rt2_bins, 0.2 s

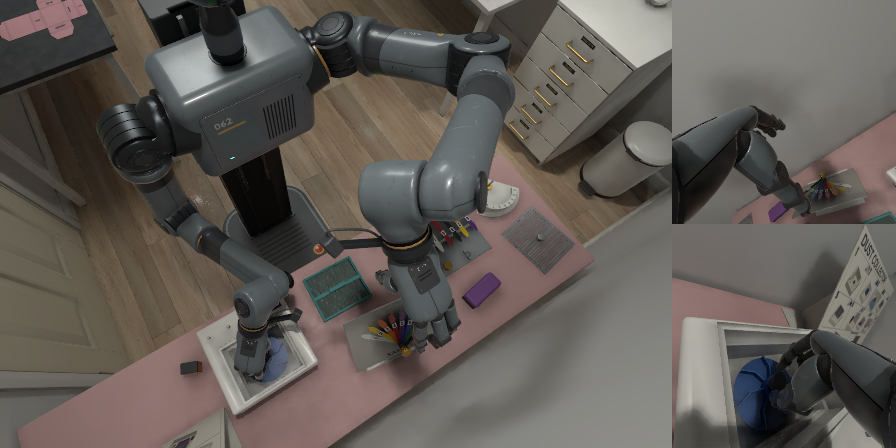R 489 -246 57, 0 0 -100, 69 -72 0, 17, tips 17 23 124, 25 69 124, 6 44 74, -13 41 66. L 590 12 462, 0 0 -100, -100 0 0, 96, tips 17 13 122, 29 -106 123, 6 -107 125, -18 -107 121. Base. Camera 612 -144 1043, -31 23 -92, 54 84 3

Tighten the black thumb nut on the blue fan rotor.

0 128 128 128 127 129 175 212 128 128 128 128 128 128 128 128 128 128 128 128 128 128 128 128 128 128 0 128 128 128 128 128 128 128 128 128 128 128 128 128 128 128
